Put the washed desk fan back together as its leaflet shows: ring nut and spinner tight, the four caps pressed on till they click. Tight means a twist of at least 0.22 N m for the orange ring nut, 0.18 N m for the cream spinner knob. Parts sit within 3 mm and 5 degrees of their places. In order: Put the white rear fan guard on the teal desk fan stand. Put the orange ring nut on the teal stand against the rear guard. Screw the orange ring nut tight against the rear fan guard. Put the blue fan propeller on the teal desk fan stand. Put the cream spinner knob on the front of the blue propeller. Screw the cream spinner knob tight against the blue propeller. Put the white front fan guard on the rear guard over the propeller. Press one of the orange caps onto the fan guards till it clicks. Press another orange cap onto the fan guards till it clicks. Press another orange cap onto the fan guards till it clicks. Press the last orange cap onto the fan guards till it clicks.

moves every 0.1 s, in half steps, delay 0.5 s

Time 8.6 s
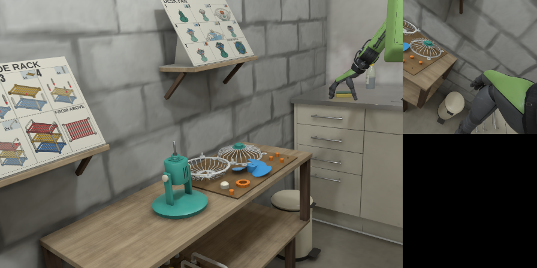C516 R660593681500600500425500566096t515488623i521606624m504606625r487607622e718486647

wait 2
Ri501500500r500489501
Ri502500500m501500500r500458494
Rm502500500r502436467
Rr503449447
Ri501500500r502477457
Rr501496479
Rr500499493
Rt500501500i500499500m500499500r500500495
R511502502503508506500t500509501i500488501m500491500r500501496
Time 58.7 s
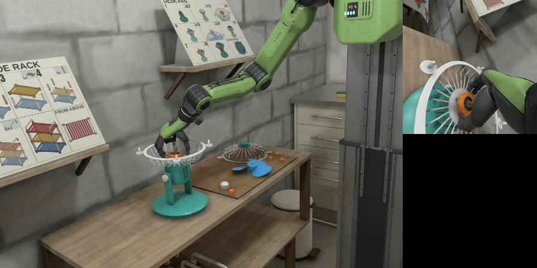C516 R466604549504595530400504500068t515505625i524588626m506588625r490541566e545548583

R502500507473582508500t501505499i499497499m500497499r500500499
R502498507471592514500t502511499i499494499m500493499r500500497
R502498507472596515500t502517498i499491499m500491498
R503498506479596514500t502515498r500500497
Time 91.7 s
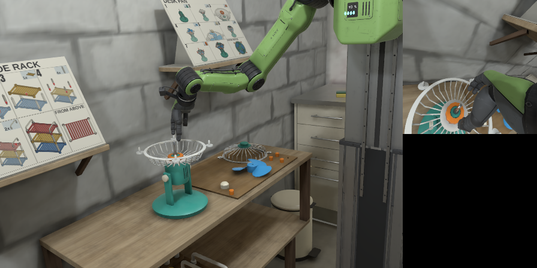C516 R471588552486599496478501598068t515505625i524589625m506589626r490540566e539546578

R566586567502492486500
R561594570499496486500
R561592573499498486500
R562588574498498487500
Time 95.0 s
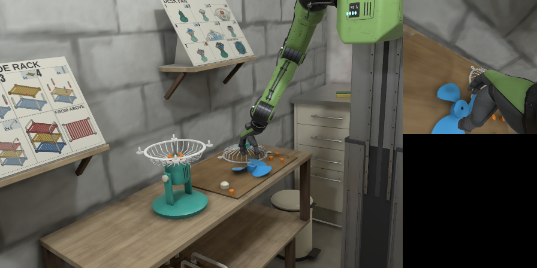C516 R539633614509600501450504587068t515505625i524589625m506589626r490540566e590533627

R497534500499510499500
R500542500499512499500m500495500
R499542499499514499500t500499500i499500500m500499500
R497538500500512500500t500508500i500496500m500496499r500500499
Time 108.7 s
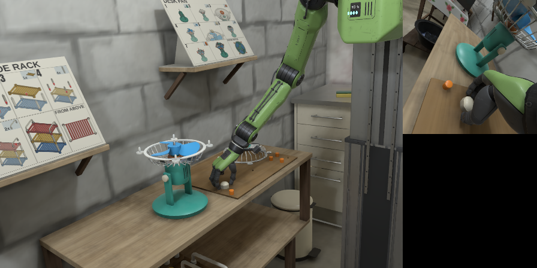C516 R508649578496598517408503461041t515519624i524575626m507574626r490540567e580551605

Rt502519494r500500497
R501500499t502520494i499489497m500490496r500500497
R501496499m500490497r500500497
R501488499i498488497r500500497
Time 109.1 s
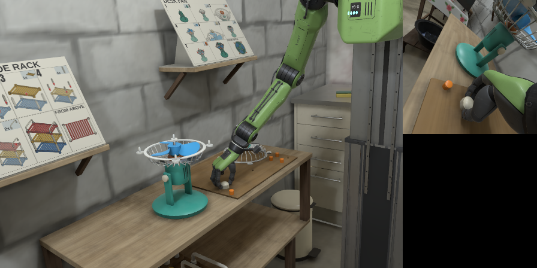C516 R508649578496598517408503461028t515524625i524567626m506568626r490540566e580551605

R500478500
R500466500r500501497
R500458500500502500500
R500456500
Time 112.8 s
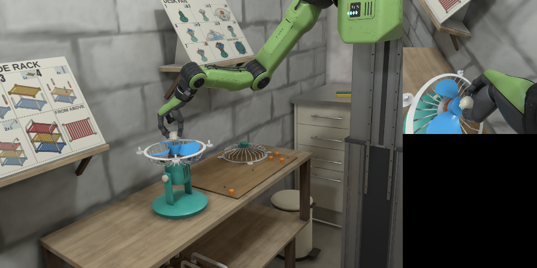C516 R466587549509598515405504532024t515526624i524566626m506565625r490543556e544546581

R500510500
R500510500500498500500
R500512500
R500512500500498500500
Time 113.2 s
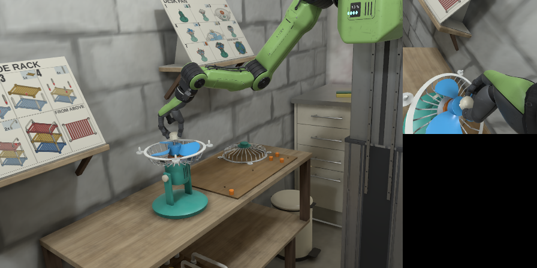C516 R466587549509599514406504533024t515526624i524566626m506565625r490543556e544546581

R500512500500496500500
Rt501519495i498487496m501491497
hold
hold
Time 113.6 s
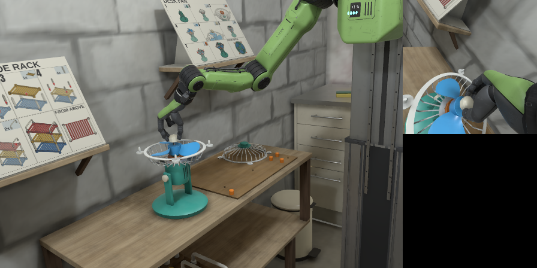C516 R466589549510599513406505535024t515526624i524566626m506565625r490543556e544546580

R501502499
hold
R501502499499502499500
R501502499499506499500
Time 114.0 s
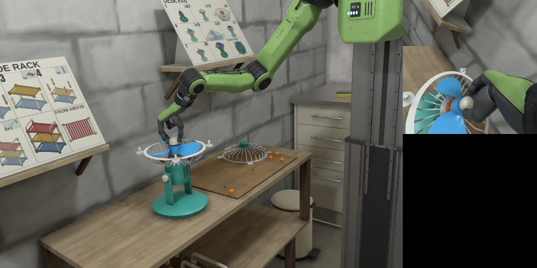C516 R466591549509599513406505533025t515526624i524566626m506565625r490543556e544547580

R501502499493520499500t502521494i498489496m499493497
R503500500489538500500
R503500503479562508500
R504500504472584512500
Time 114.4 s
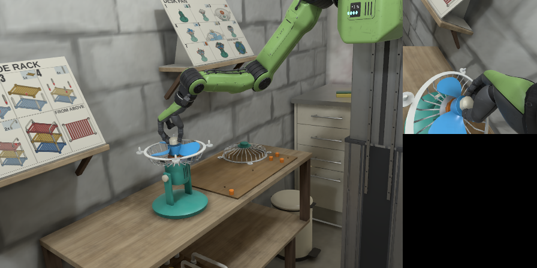C516 R466591549509599513406505533025t515525624i524565625m507565625r490543556e544547580

R506500503476596511500
R504500501482598505500
R503500500490596496500
R500500497497596486500
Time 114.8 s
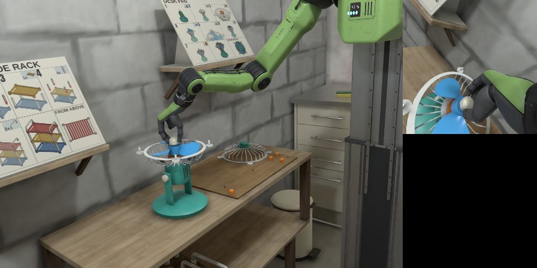C516 R466592549510599508410506542024t514526624i524565625m507565625r490543556e543546579

R498500496501592484500
R500498494505590488500t504521494
R500498494510590498500
R501500493514590505500
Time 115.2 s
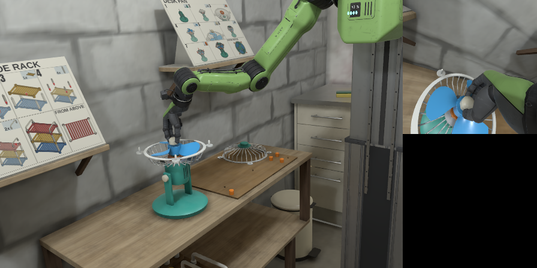C516 R466592550500599486457513589025t514526624i524565625m506565625r490543556e540545574

R500498494512564508500
R500498497t506520494m500492498
R499500499501506501500
hold
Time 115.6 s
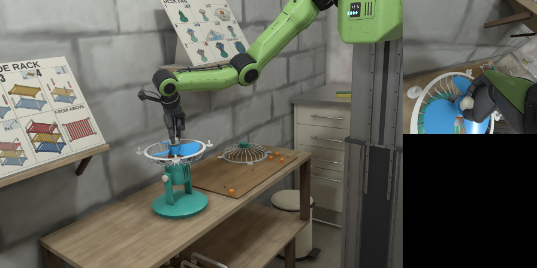C516 R466592550500599486516514598025t513525624i524565625m506565625r490543556e529536558

hold
Rt504517495i498489497m500493497
R497498500t501507499i499495499m500497499
R497498500497482497500t500499500i500501500m500501500
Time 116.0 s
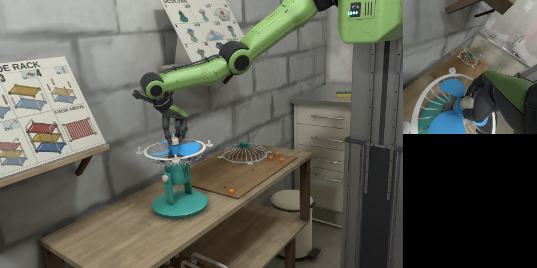C516 R466592549492600497564507576024t513526624i524566625m506566625r490543556e523527550

R497496503491460495500t500498500i500502500m500502500
R497498503488436495500t500497500i500502500m500503500
R497500503487418499500t500496500i500503500m500503500
R499500504490410505500t500491500i500510500m500511500r500499504
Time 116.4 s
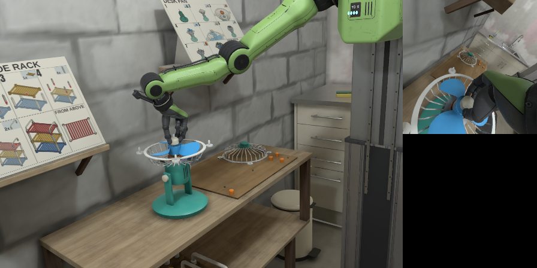C516 R466592549492600497564507576024t514526624i524566625m506566625r490543556e522526550

R500500503495408512500i499510499m500512499r500498506
R503502500499406513500t501494500i499506500m500508500r500498508
R501500496505404513500m500501500
R498500493510402504500i500499500r500500504
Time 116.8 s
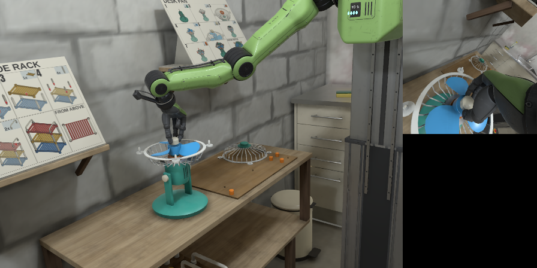C516 R466591549497599490543510590030t514524624i524570625m506569626r490543556e526532554

R495500493520402494500i500499500r500500502
R495502490528402485500
R497502489532402483500r500500501
R500500489535402489500
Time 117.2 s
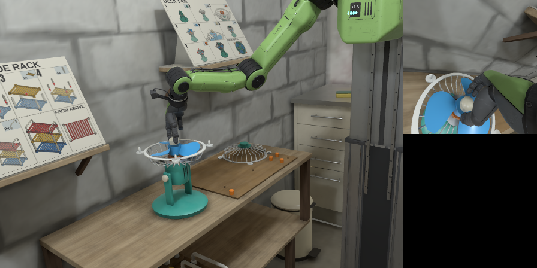C516 R466591550500599485476515596048t514516624i524579625m506580625r490541561e537544569

R504502490537404493500
R505502494528430496500
hold
R500500497503494500500
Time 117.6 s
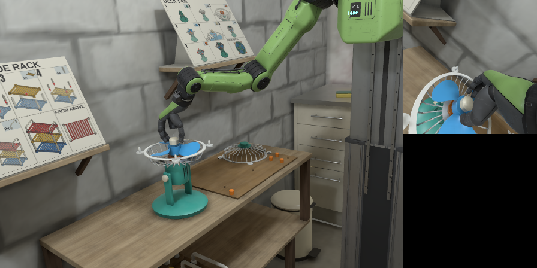C516 R466591549511599505414507550048t515515624i524578625m506579625r490540565e543546578

hold
hold
R500502500t500502500i500498500m500498500
R501502501497504500500t500510500i500490500m500490500
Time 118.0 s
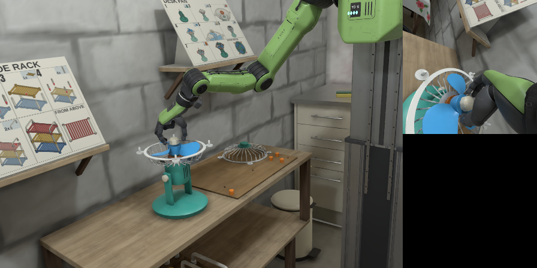C516 R466591549506595531400507498048t515515624i524578625m506578625r490541566e546548581

R499500501492518500500t500512500i500488500m500488500
R497500503486538501500t500511500i500488500m500488500
R497498506476564502500t500509500i500495500m500494500
R500498508468586508500t500501499i500499499m500498499
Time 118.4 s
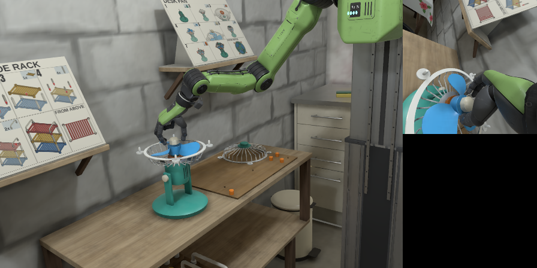C516 R466591549505595532400507495048t515515624i524578625m506578625r490541566e546548581

R503500508467596513500t502509497i499496498m500495497r500500498
R505500510469598515500t503516495i499492497m500491496r500500497
R505500507474598514500t503518495i499491498m500490496
R504500504481598509500i499490498m500490497r500500497
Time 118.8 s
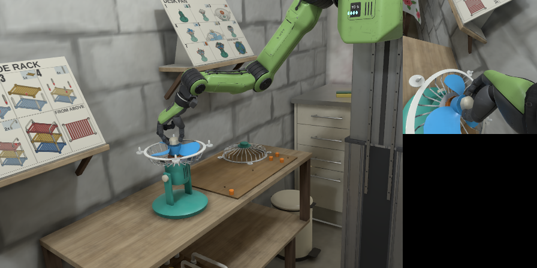C516 R466592549510597523401507514027t514525625i524567626m506567626r490541566e545547580

R503500503489600498500t501518495i498491498r500500497
R501500499495598487500
R500500497501592484500m499492498r500500497
R501500496505588486500
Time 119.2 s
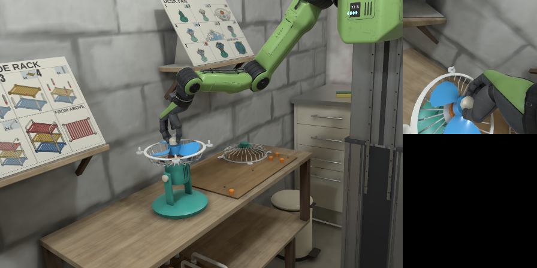C516 R466592549506600493432509573025t516526624i524566625m506567625r490541564e542546577

R503500494510590495500
R504500493514592505500t501519494r500501498
R504500493514566508500
R504500496506530505500
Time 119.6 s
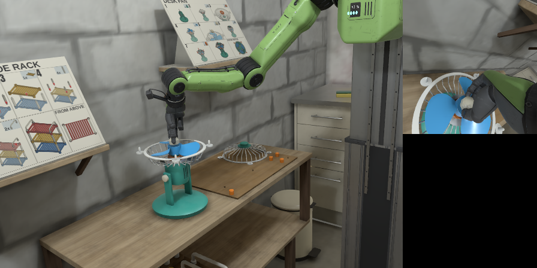C516 R466592550499599484489515598025t516525624i524565625m506566624r490541561e535542566

Rt500518495r500501498
R501500499
hold
Rt499516496i499492498m500492498r500501500
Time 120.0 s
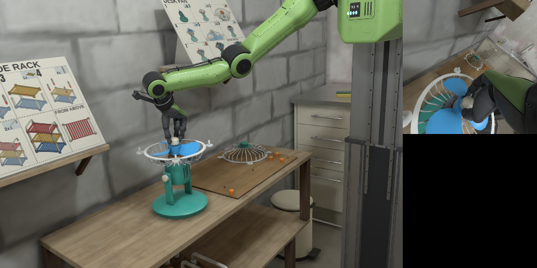C516 R466592549494600494558508581025t516526624i524566625m506566625r490541558e525530552

R501500499500500500500t499507498i500496499m500497499
R501498499500502500500t500499500i500501500m500501500r500500501
R500498497496488499500t500499500i500502500m500502500r500499500
R499498499493466496500t500498500i499503500m500503500
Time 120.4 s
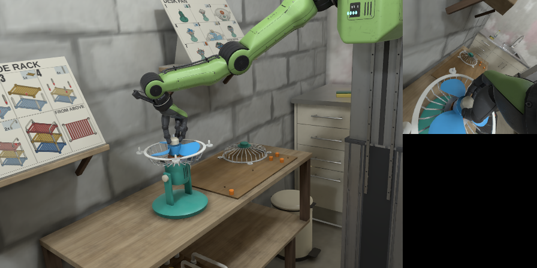C516 R466592549493600496564507577025t516526624i524566625m506566625r490542556e523527550

R499498501487438496500t500496500i499503500m500503500
R499500504486416498500t499490500i500510500m500509500r500499503
R499502504489406503500t499492500i500510499r500499505
R499502504493406510500i500507499r500499508
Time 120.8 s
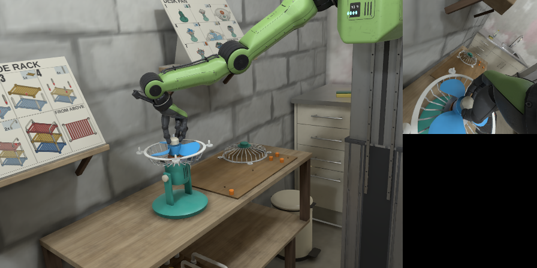C516 R466591549493600497564507576028t517524624i524567625m506567625r490543556e522526550

R500500500498406514500i500502500
R500498497503406514500r500499505
R500500494509404505500i500499500
R497500492518402495500i500499500m501501500
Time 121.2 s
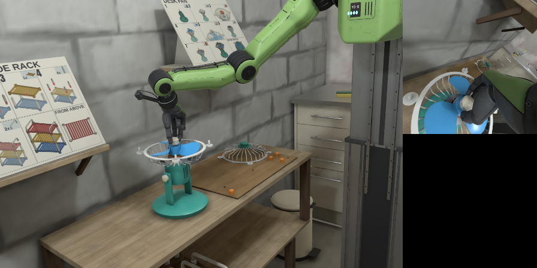C516 R466591549499599487529512595036t516520624i523572626m506572625r490542556e528535557

R495500490526404486500
R495502490531404485500
R498502490533404487500
R504502490536404490500
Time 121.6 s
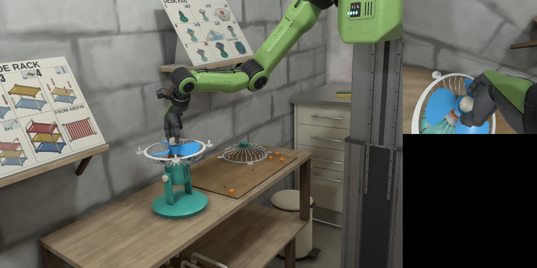C516 R466591550501599487453512587048t516515624i524579625m506578625r490540565e540545573

R504500493528428496500
R503502497514466499500
hold
R500502497500500500500
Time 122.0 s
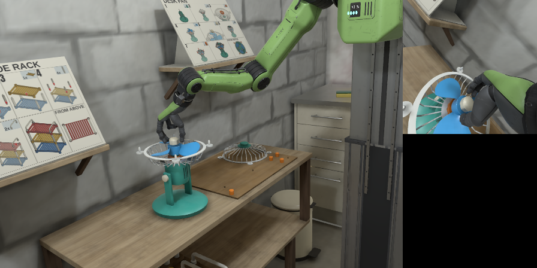C516 R466591549512599512407507537048t515515624i524578625m507578625r490540566e543546579

hold
hold
Rt500505500i500495500m500495500
R500500500499504499500t500512500i500488500m500488500
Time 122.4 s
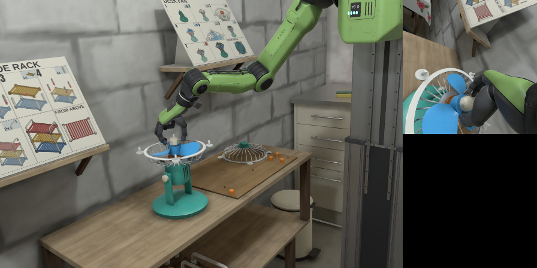C516 R466591549505595531400507497048t515515624i524578625m507579625r490540566e546548581

R499500501493518499500i500488500
R499500504486538501500t500510500i500488500m500488500
R499498507476564505500t500503500i500499500m499500500
R500500508468586508500t501504499i499498499m499497499r500500499
R505500510467596513500t501512497i499495498m499494497r500500497
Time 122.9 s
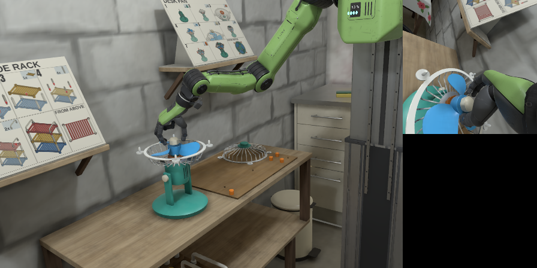C516 R466591549505595531400507497047t516516624i524577625m507578625r490540566e546548581

R505500510469598515500t502517495i499491497m500490496
R506500508475600512500r500500497
R504500504480600506500t501518495i498489497m500489497r500500497
R503500503490600496500t500518495
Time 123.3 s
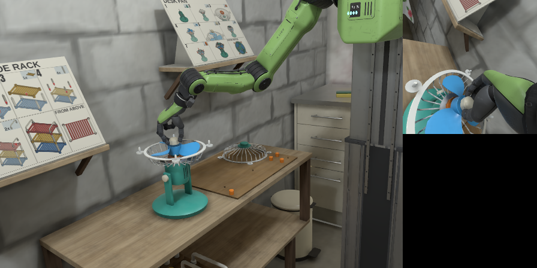C516 R466591549511598519403507523027t515525625i524567626m507568626r490540566e544547579

R503498500498598487500r500500497
R503500497502592486500i499491498m499491498r500501497
R501500496507588487500
R504498496510590495500
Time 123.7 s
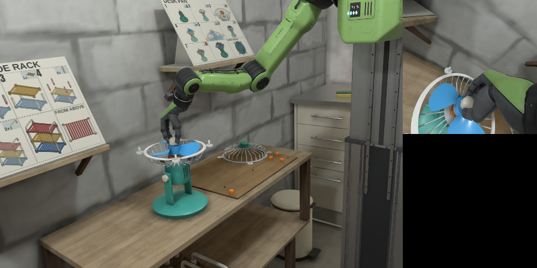C516 R466592549506600492434510574025t516527624i524567625m506568624r490540563e542546576

R504500493516594506500t499520494r500501498
R504500493514568508500
R504498496506530505500
Rt499519495r500501499
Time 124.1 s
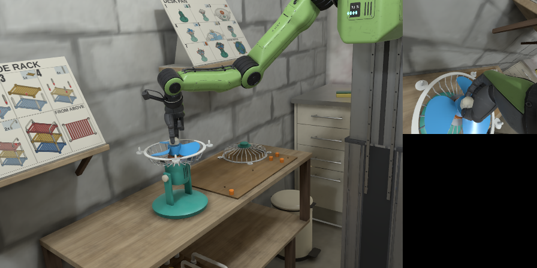C516 R466592550500599485508515599025t517526624i524565625m506566624r490540559e532539562

hold
R503500497t499517495i499492498m500492497
R503500497500500500500t499508498i499496499m500496499
Rt500499500i500501500m500501500r500499500
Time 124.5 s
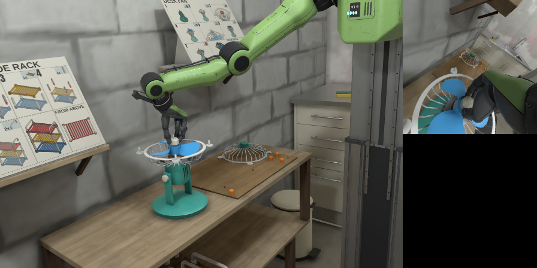C516 R466592550493600496564507577025t516526624i524566625m506567625r490542557e523526550

R501498499496486499500t500498500i500502500m500502500
R499498499493466496500t500498500i500503500m500503500
R499500501487438496500t499497500i500503500m500504500
R497500503486416495500t499491500i499510500m500509500r500499504
